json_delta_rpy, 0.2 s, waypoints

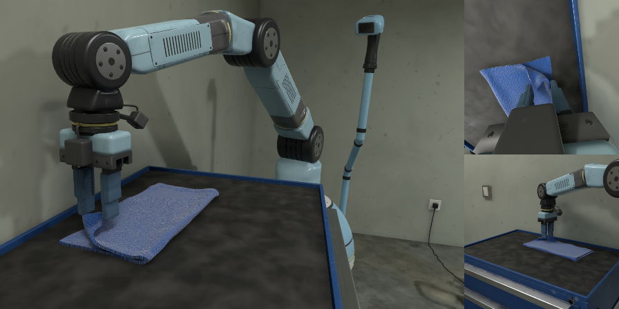R 944 -302 1004, 0 0 -100, -13 -99 0, 36. Camera 1406 -2 1216, -96 -19 -22, -20 98 5

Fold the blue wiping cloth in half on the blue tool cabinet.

{"arm": {"position": {"x": -8.9, "y": -3.1, "z": 36.8}, "rotation": {"roll": 0.0, "pitch": 0.1, "yaw": 0.0}, "grip": 0.47}}
